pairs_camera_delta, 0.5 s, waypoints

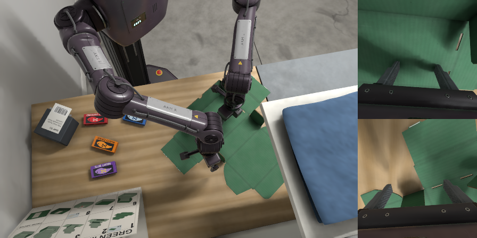R 107 143 1004, 5 33 94, -42 -85 32, 110. L 211 -13 1106, 4 38 93, 73 -64 23, 75. Base. Camera 1054, 1 -33 -94

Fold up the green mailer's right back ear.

R: position x=+38 y=-4 z=+15 rotation rx=-2.1 ry=-7.7 rz=-16.1 | L: position x=+0 y=+3 z=+9 rotation rx=-0.2 ry=+0.1 rz=+0.0 | base forward=+0 left=+0 turn_left=+0.0
